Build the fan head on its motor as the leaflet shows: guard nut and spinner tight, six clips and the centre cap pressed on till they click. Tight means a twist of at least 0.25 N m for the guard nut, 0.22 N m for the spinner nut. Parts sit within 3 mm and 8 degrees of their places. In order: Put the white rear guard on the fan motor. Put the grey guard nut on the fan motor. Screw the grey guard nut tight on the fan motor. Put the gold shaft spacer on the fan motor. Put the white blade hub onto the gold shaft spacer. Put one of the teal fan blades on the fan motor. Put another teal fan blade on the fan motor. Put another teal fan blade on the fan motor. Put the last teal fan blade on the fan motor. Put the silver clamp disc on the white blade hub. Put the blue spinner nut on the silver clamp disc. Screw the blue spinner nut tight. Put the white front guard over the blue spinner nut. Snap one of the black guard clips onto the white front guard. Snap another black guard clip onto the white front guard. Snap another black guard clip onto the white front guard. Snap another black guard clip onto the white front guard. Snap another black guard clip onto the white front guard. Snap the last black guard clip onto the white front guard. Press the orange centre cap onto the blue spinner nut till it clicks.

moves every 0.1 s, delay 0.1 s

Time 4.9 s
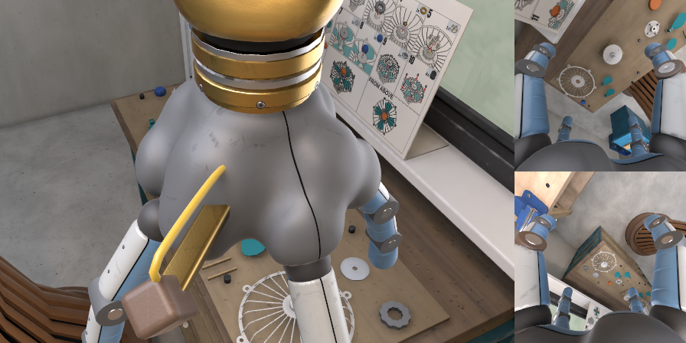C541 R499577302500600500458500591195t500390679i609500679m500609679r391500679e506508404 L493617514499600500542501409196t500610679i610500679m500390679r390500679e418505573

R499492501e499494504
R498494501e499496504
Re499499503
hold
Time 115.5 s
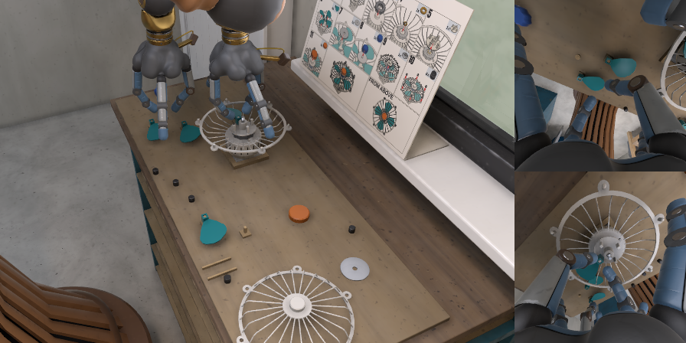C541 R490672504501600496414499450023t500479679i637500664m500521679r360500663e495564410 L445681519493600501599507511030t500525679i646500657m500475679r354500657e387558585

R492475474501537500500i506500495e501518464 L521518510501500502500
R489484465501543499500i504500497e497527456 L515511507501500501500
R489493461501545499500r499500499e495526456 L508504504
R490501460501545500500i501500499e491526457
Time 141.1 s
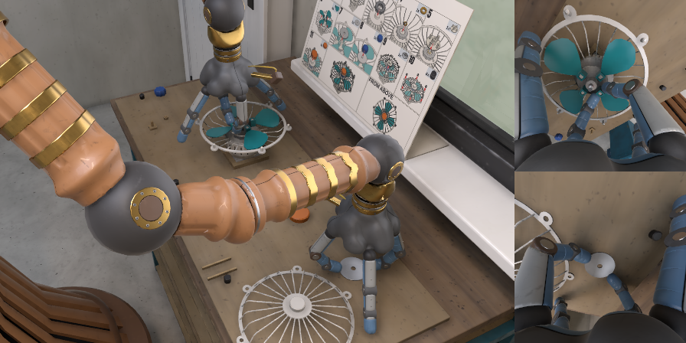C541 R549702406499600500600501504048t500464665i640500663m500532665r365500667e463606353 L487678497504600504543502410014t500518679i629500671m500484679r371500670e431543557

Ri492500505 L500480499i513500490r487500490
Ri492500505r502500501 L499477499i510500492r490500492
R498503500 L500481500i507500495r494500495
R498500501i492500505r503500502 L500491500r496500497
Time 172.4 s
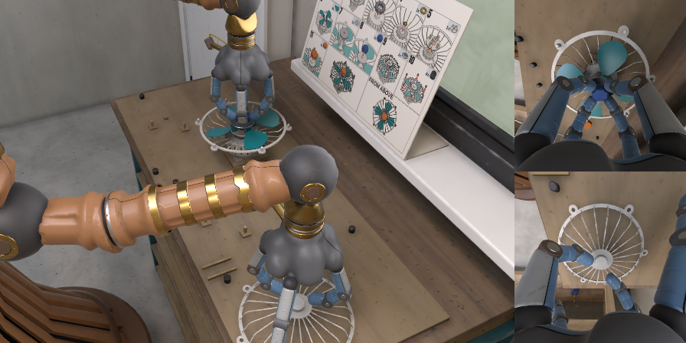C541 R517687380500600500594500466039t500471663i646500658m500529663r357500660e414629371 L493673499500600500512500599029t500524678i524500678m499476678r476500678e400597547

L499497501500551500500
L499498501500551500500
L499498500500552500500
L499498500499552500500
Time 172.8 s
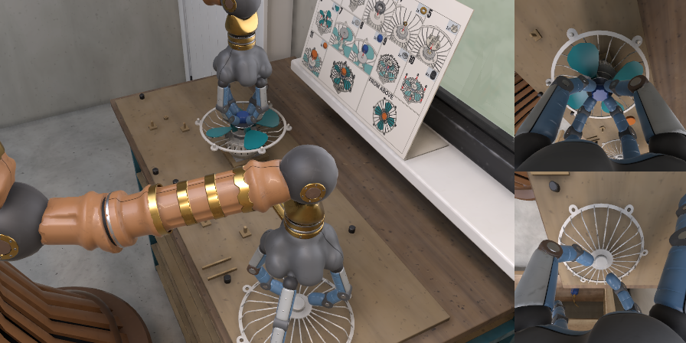C541 R517687380500600500594500466039t500471663i646500658m500529663r357500660e414629371 L493673499500600500579500562029t500524678i524500678m500476678r476500678e406587554

L499498500499552500500
L499498501500551500500
L499497501500550500500e511481505
L499497501499549500500
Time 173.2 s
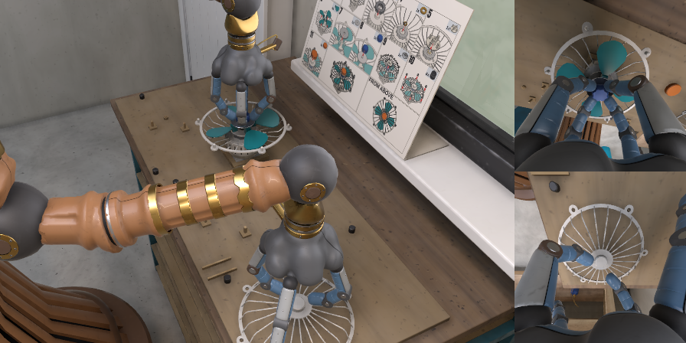C541 R517687380500600500594500466039t500471663i646500658m500529663r357500660e414629371 L493673499500600501599501487029t500524678i524500678m500476678r476500678e412576559

L499497501499549500500
L499497501500549500500
L499498501500549500500
L500498500500549500500e510484501
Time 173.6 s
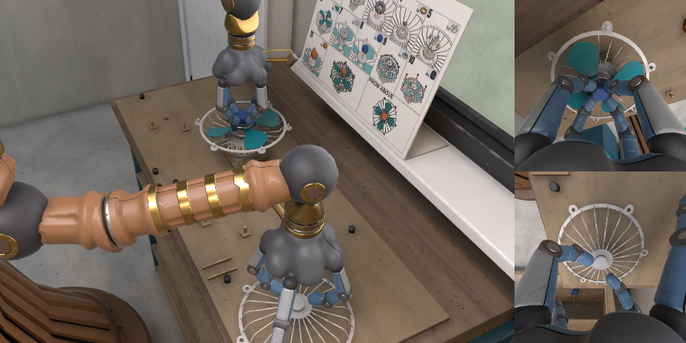C541 R517687380500600500594500466039t500471663i646500658m500529663r357500660e414629371 L493673499499600501563501422029t500524678i524500678m500476678r476500678e416568560

L500497501499550500500
L500497501499550500500
L499498500500549500500
L499498500500549500500
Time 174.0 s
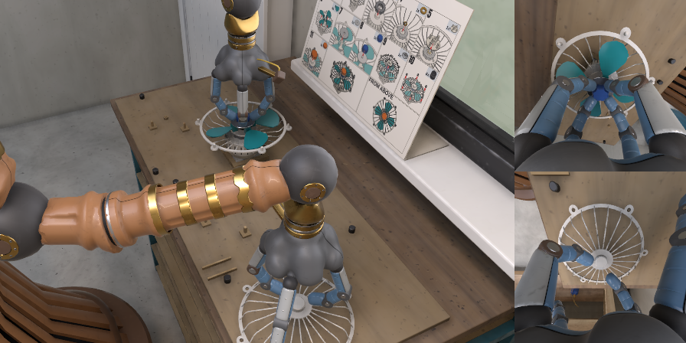C541 R517687380500600500594500466039t500471663i646500658m500529663r357500660e414629371 L493673499500600500492500400029t500524678i524501678m500476678r476501678e421560561

L499498501500549500500e507488499
L499498501500548500500
L499498501500547500500
L499498501500547500500
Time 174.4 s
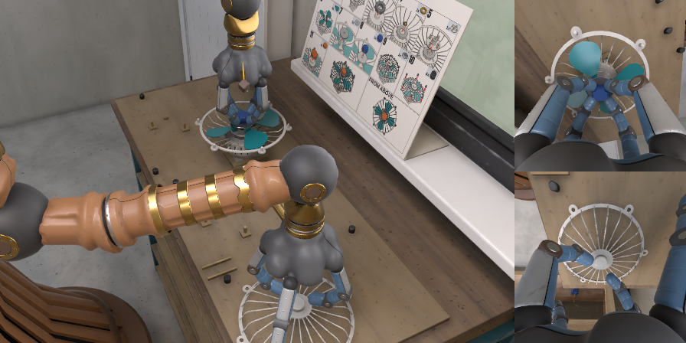C541 R517687380500600500594500466039t500471663i646500658m500529663r357500660e414629371 L493673499500600501426500432029t500524678i524501678m500476678r476500678e424554561

L499497501500547500500
L499498501500547500500i488499494m499512494
L499497501500546500500
L499497500500540500500
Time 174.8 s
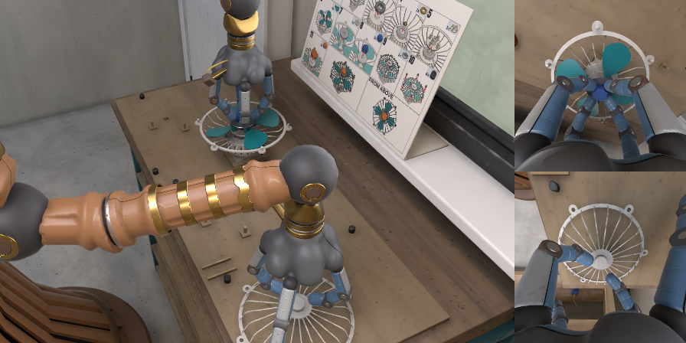C541 R517687380500600500594500466039t500471663i646500658m500529663r357500660e414629371 L493673499500600500400500498029t500524678i524501678m500476678r476500678e428548560

L499497500500532500500
L499497501500520500500
L499497501500508500500
hold
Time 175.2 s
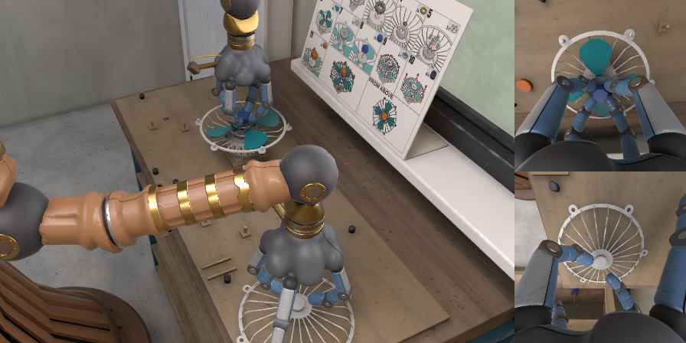C541 R517687380500600500594500466039t500471663i646500658m500529663r357500660e414629371 L493673499500600500411500545029t500524678i524500678m500476678r476500678e430544559

hold
L499497500t500494497i492500496m500508496r507500496
L499496500t500499499i498500499m500502499r502500499
Lt500501500i501500500m500499500r499500500
Lt500502500i501500500m500499500r499500500
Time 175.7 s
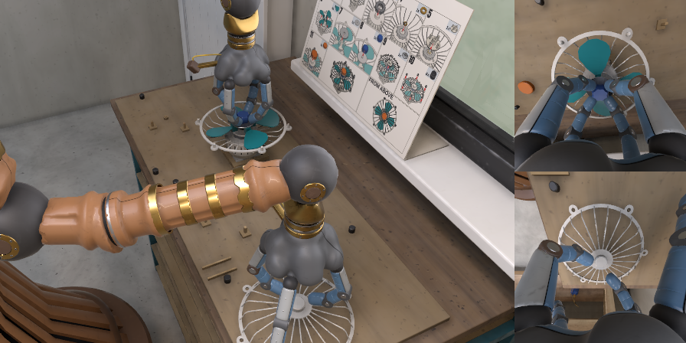C541 R517687380500600500594500466039t500471663i646500658m500529663r357500660e414629371 L493673499500600500411500546030t500525678i525500678m500475679r476500678e430544559

Lt500502500i501500500m500498500r498500500
L498499500500498500500t500502500i502500500m500498500r497500500
L498500500500486500500t500503500i503500499m500497500r497500500
L498500500500473500500
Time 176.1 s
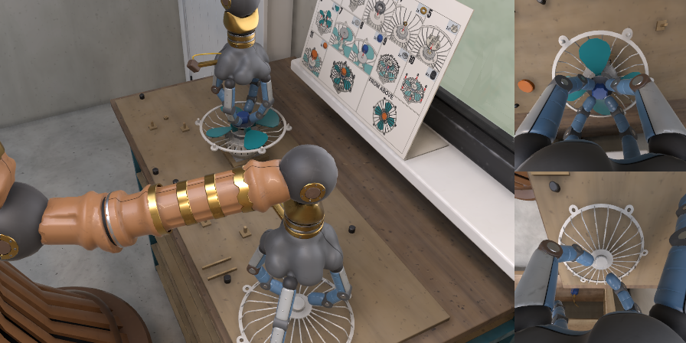C541 R517687380500600500594500466039t500471663i646500658m500529663r357500660e414629371 L493672499500600500410500543035t500528678i528500679m500473679r473500678e430544559

L498500500500463500500t500502500i502500500m500497500r497500500e489522503
L498500500500456500500i502500501m500497500r497500501e486527504
L498500500500453500500t500501500
L499499500500453500500
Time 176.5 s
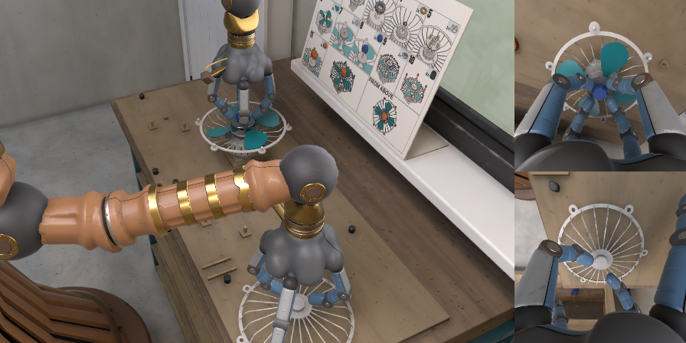C541 R517687380500600500594500466039t500471663i646500658m500529663r357500660e414629371 L493672499500600500401500484041t500530678i530500678m500470679r470500678e426551561

L499498500500453499500e492515501
L499499500500453499500
L498500500500453500500
L499499500500452500500
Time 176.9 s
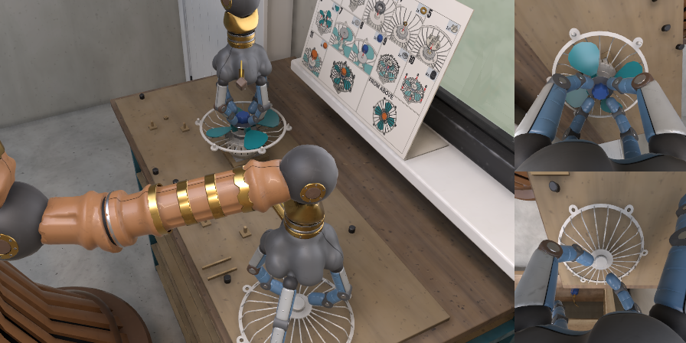C541 R517687380500600500594500466039t500471663i646500658m500529663r357500660e414629371 L493672499500600500437500423042t500531678i531500679m500469679r470500679e422557562

L499499500500451500500e492518498
L499500500501451500500
L499500500501451500500
L499499500500450499500e491520496
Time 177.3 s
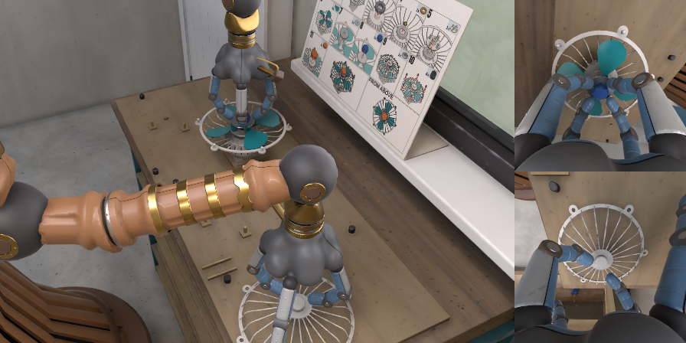C541 R517687380500600500594500466039t500471663i646500658m500529663r357500660e414629371 L493672499499600500507500400042t500531678i531500679m500469679r470500679e418564561

L499499500500450499500
L498500499500451500500
L499500500500451500500
L499500500501451500500e490522492
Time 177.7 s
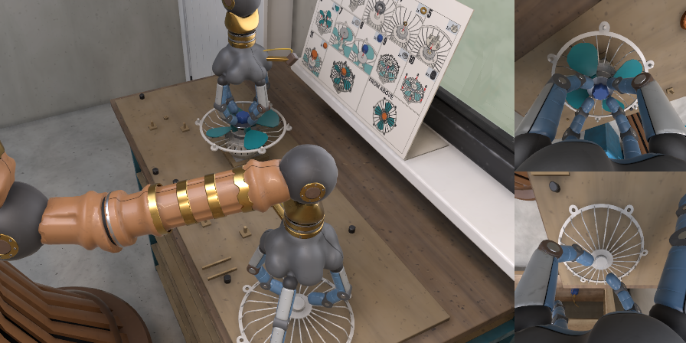C541 R517687380500600500594500466039t500471663i646500658m500529663r357500660e414629371 L493672499499600500574500433042t500531678i531500679m500469679r470500679e414572560

L498499500501451500500
L498500499501452500500
L499500500501455500500
L499500500500457499500
